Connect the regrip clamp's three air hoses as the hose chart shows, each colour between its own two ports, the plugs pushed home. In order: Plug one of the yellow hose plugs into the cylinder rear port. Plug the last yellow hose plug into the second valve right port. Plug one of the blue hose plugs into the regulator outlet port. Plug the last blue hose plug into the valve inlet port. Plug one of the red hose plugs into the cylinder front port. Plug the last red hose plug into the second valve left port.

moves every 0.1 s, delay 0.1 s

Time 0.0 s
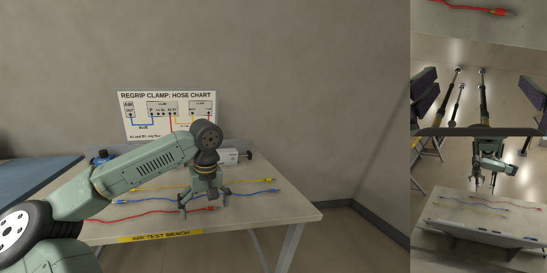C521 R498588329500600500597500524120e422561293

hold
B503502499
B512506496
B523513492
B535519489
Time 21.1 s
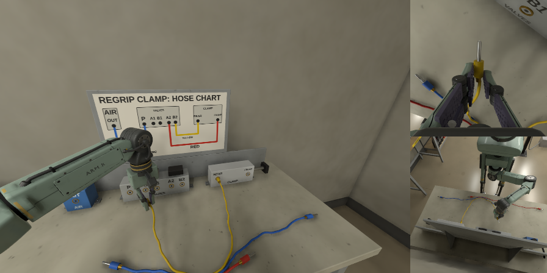C521 R448599348500600499575501566015e413554267

R551501524500524499500e517502543
R546505527500522499500e519504543
R533513529500518499500e517508537
R517518528501513500500
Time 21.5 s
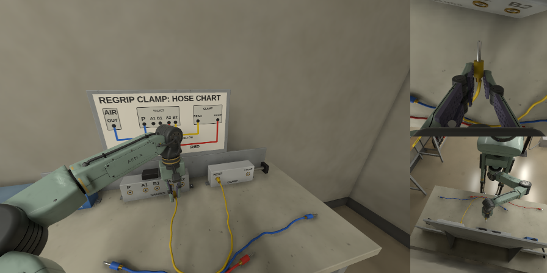C521 R470600358500600499593500536015e420555285

R504518523501507500500
R499515516
R497509508
hold
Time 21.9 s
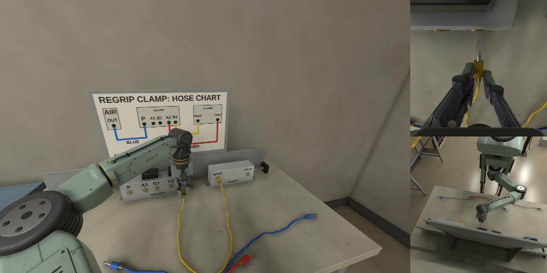C521 R474607368500600499597500523015e424559294

hold
hold
R499500502
R498499504
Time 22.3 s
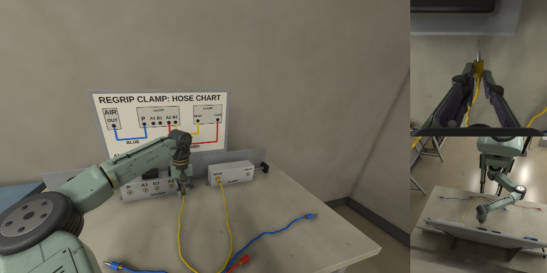C521 R474608369500600500597500524015e424560294

R498499506
R498500507
R498500508
R498500509
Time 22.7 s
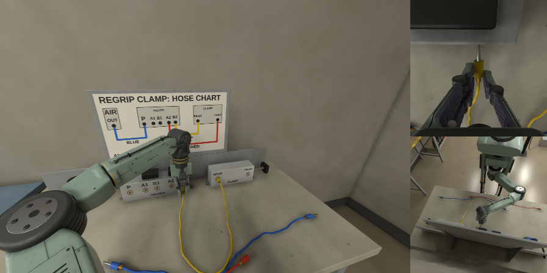C521 R473607371500600500597500524015e425560296

R497500510
R497500510
R497500511
R497500511
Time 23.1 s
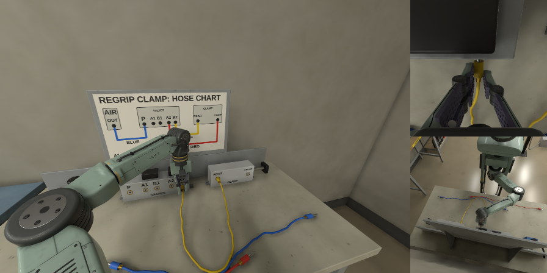C521 R472607375500600499597500524015e427561299

R496500512
R496500513e504497503
R496500512
R497500510
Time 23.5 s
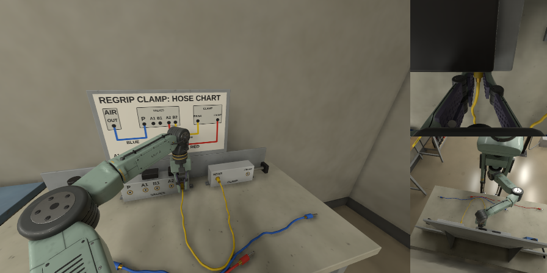C521 R471607378500600498597500524015e428561301

R497500509
hold
hold
R499500502
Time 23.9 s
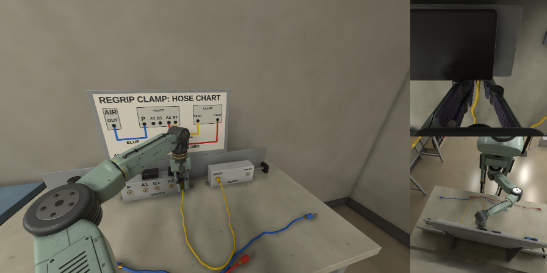C521 R471607379500600498597500524015e429561302

R499500499
hold
R499499499
hold
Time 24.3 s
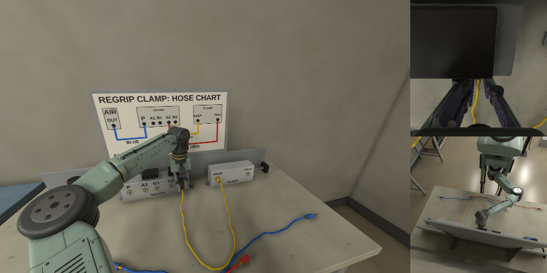C521 R471607378500600500597500524015e428561300

hold
R500499499500500500514
R500499499500500500511
hold
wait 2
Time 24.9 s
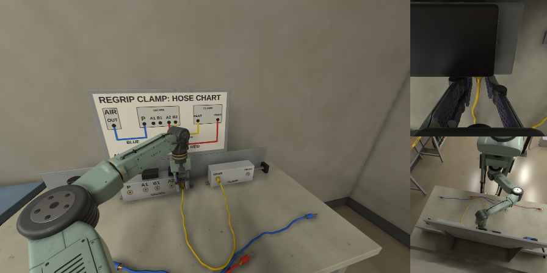C521 R471607378500600500597500524025e428561300

hold
R500494495500500500518
R501482488
R497474476500496500500
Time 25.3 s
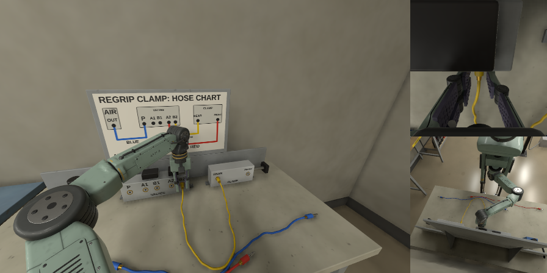C521 R471605377500600500597500524029e428560300

R489475464500488500500e484482468
R480483456500480500500e479483458
R474491452500476500500e476489451
R471497451499475499500e477494447
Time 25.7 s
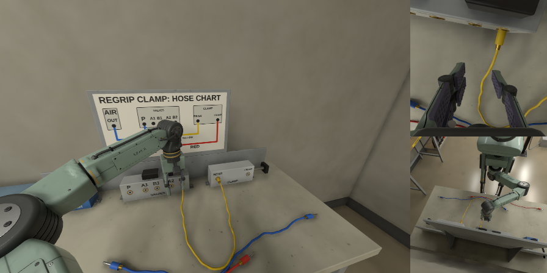C521 R466597361500600501590500543044e421554287

R470501449499474499500e480495444
R470502447499474500500e484496441
R470501447499474500500e488497440
R471503450499474500500e492499441
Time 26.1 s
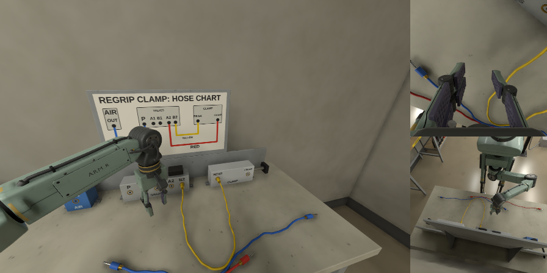C521 R453597339500600501568499573044e413552263

R472506451499474499500e496500441
R474510454499476499500
R477512460498479500500
R481512467498482500500
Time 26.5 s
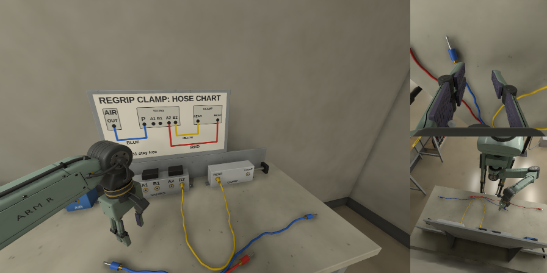C521 R442600319500600501538499593044e411552238

R485511473499485500500
R490507482500490500500
R495503492
hold
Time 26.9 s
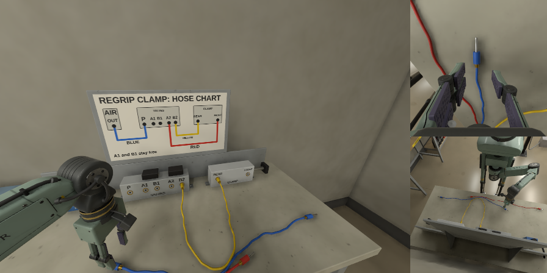C521 R436603309500600501520499598044e412555223

hold
hold
R500512500500500500484
R500523499e498508498
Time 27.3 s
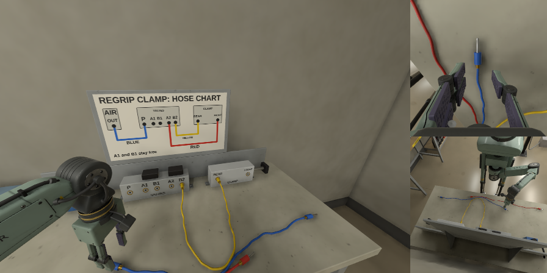C521 R436605309500600500520500598043e412556223

R499528499e498509498
R499525500
R500520499
R499516500500499500500
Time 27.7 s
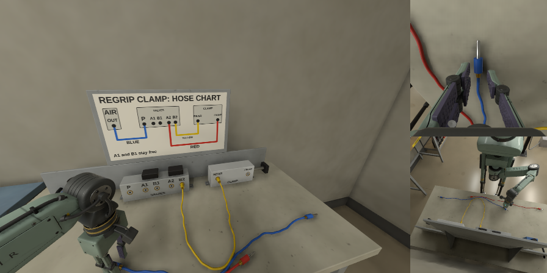C521 R436615309500600500520500598028e411559222

R499509500
R500503500500500500500
hold
R500499500500500500472
hold
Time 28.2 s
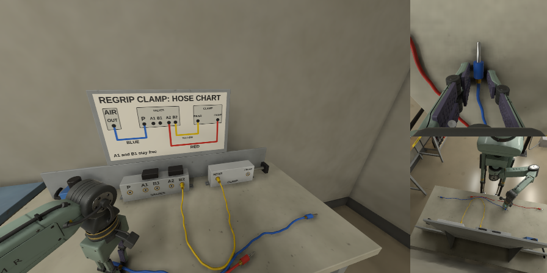C521 R436618309500600500519500598028e410561222

R500500500
hold
hold
hold
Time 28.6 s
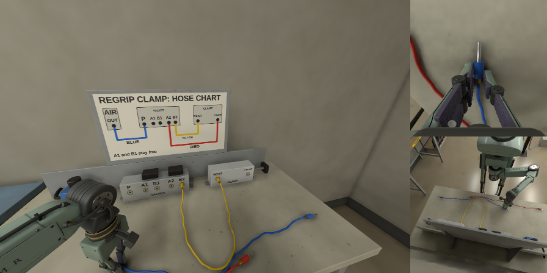C521 R436618309500600500519500598015e410561222

hold
hold
R497485501500501500500
R493469502500503500500
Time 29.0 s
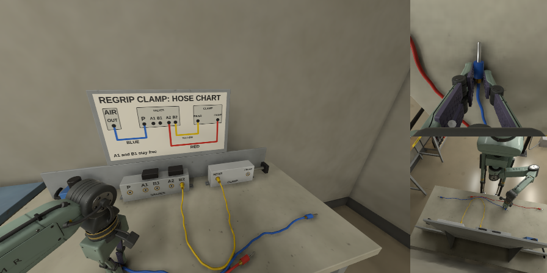C521 R436618309500600500519500598015e410561222

R485459504500510500500e504487503
R475458508500518500500
R462468514499523500500
R452484519499524500500
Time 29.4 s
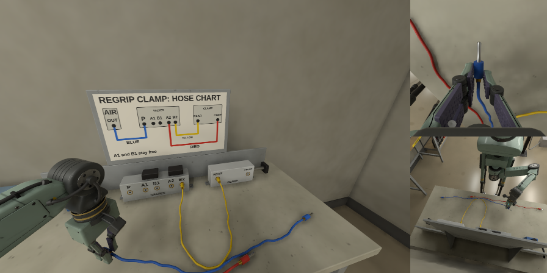C521 R430602311500600501533499594015e411557223

R446495521500524500500e492512521
R446499521500524501500e497500518
R445500521501524502500e499494520
R444501521501524502500e498499523
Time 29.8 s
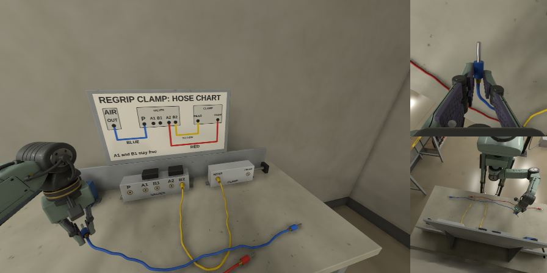C521 R408598319502600500564499577015e409560232

R443502521501524501500e496505528
R444502521500524501500e497506533
R447504523500524502500e499506536
R454509524501522502500e500508537
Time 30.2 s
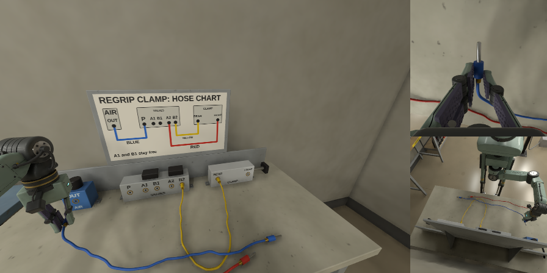C521 R385598328502600500586499550015e407561244

R466515525501518502500e500509536
R478519525500513502500e502509531
R487518522500507502500
R493515517
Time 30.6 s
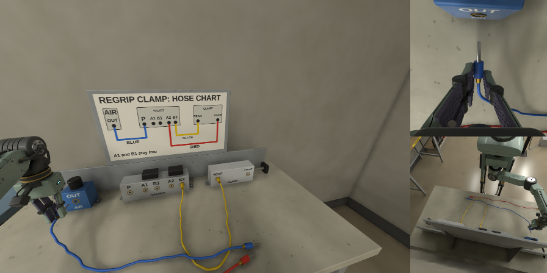C521 R370603338501600500597499526015e408564259

R497508509
hold
R500500501
hold
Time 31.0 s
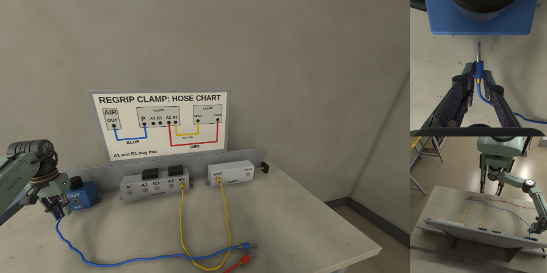C521 R368607342500600500597500524015e408566264

hold
R500501502
R499501505
R499501507
R498501507
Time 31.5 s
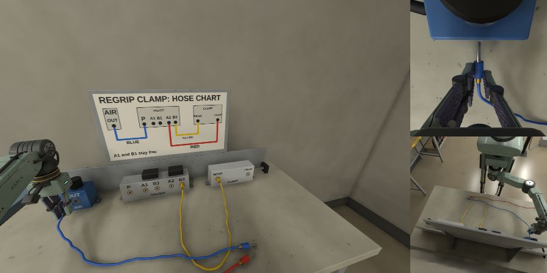C521 R368608344500600500597500524015e408567265

R498501509
R498500510
R498500510
R498500510
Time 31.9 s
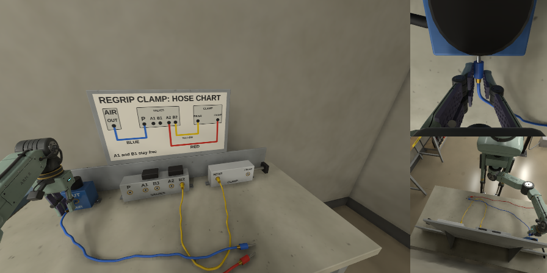C521 R367608348500600500597500524015e410567272

R498501512
R498501512
R498501512
R497501514
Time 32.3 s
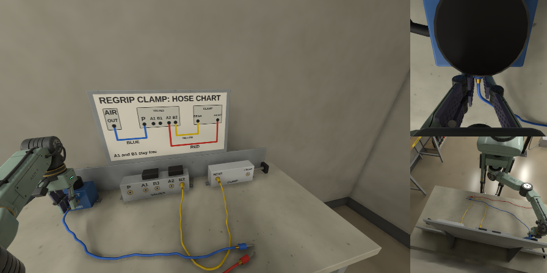C521 R366608351501600499597500524015e411567276

R497501512
R498501510
hold
hold
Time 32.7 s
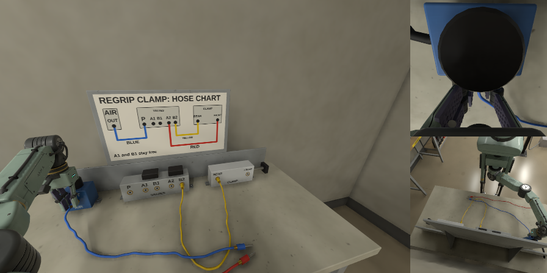C521 R365608353501600498597500524015e413567281

R499501508
hold
hold
R500501503
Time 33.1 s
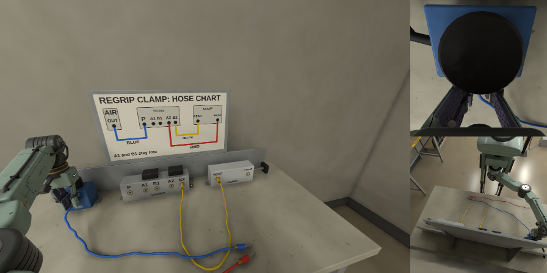C521 R365608353501600498597500524015e414567281

R501501499
hold
hold
hold
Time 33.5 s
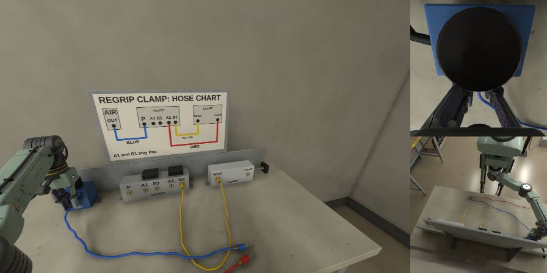C521 R366608352500600500597500525015e412567278

R501501499500501499515
R501501499500501499511
hold
hold
hold
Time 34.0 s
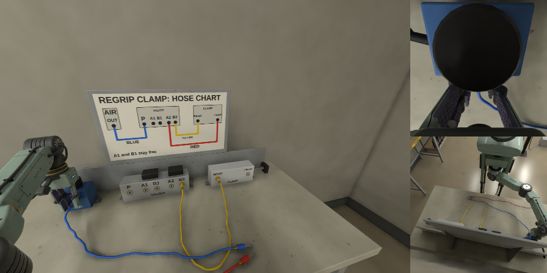C521 R366608352500600500597500524026e412567278

hold
R502492496500500500518
R506478488e498486484
R515470478500504500500e494482469
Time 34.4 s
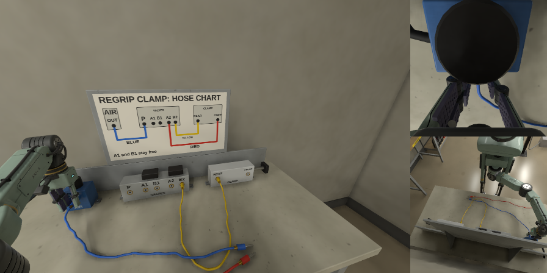C521 R366606351500600500597500524029e412567277

R528474468500510500500e490486452
R541485466500515500500e489494446
R551494469500518499500e492498449
R557497476500519499500e496497461
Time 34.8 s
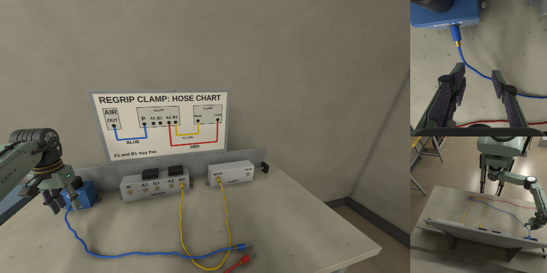C521 R380597339499600500600501508044e409561259

R560499484499519499500e502488471
R562500489499520499500e503488481
R563501492499520498500e502494489
R562501494499519498500e500499496
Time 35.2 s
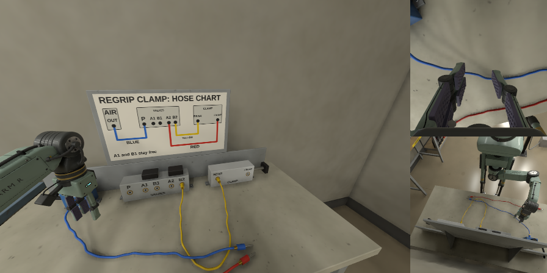C521 R405596332498600500598502480044e408557245

R564500494499519498500e500500501
R564500495500519499500e500500506
R564501496500520499500e501499511
R563501496499520498500e501498517
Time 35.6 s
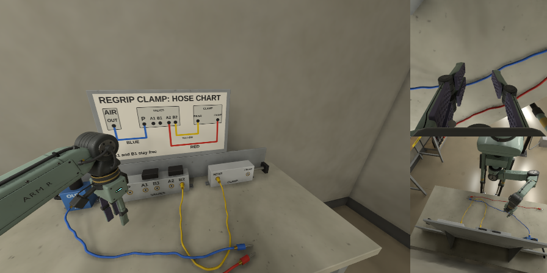C521 R432597330499600501589501453044e409557244

R563501496499519498500e502497521
R563501495500519499500e503496524
R562500494500519499500e505495527
R564499493500519499500e507494533
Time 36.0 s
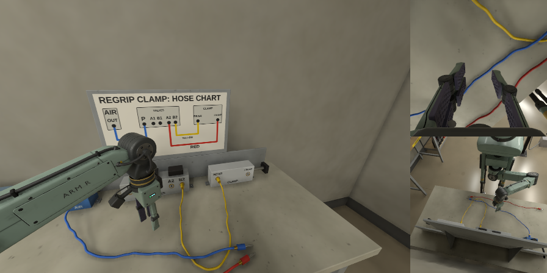C521 R459597328499600500572501431044e410555252

R563499493500519499500e509499541
R565499493500520499500
R562500495500519499500
R562501496499519499500e523490547
